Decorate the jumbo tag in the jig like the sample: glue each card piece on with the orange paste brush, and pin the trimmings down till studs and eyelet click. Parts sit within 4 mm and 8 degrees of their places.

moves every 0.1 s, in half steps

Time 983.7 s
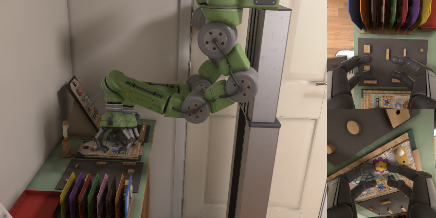C520 R460671596489598482586500449023t519481631i518519631m482520631r482481631e541612628 L457648537499595469400500504037t518527630i518474631m482474631r482526631e531600534

hold
Rt500501500i500499500m500499500r500501500
Rt499500500
Rt500502499i500497499m500496498r500503499
Ri500497499r500503499
Rm500497499
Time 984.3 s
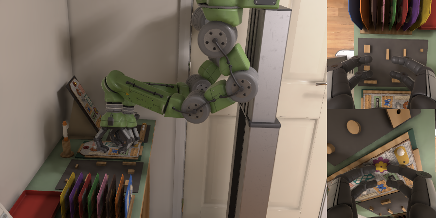C520 R459672596489598482586500449021t518481630i518519630m482517629r482483630e541612628 L457648537499595469400500504037t518527630i518474631m482474631r482526631e531600534

hold
Ri500496499
Rt500502499m500499500r500501499
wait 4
R503498501500504500500
R502498503500508500500
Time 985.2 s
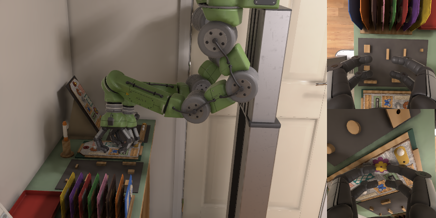C520 R460671596489598482585500448021t519481630i518518630m482515629r482485629e541612628 L457648537499595469400500504037t518527630i518474631m482474631r482526631e531600534

R501498502500510500500
R501498502500510500500
R503498501500508500500
hold
hold
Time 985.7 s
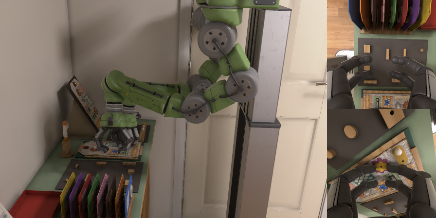C520 R460671597488598483582500442021t519481630i518518630m482515629r482485629e542612628 L457648537499595469400500504037t518527630i518474631m482474631r482526631e531600534

R500498500
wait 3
R500500500
hold
hold
Rt500502500i501497499
Rt500501500i500499500
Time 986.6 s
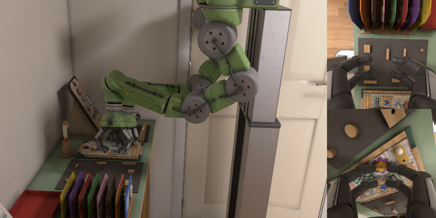C520 R459671597488598483582500442021t519481630i518518630m482515629r482485629e541612628 L457648537499595469400500504037t518527630i518474631m482474631r482526631e531600534

Rt500499500i500501500m500501500r500499500
Rt500498500i500502500m500502500r500498500
Rt500497500i500503500m500503500r500497500
Rm500505501r500496501
Rr500496501
